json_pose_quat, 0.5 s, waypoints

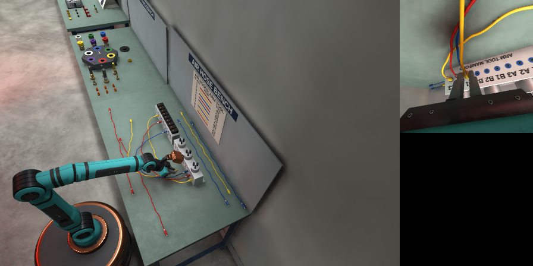R 662 -156 88, 63 -22 -75, 33 94 -1, 13. Base. Camera 204 -811 1450, 45 45 -77, 78 -62 9
{"arm": {"position": [0.662, -0.156, 0.088], "rotation": [0.351, 0.155, 0.921, -0.062], "gripper": 0.013}, "base": [0.000, 0.000, 0.000]}

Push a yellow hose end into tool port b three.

{"arm": {"position": [0.712, -0.151, 0.063], "rotation": [0.359, 0.095, 0.928, -0.036], "gripper": 0.000}}
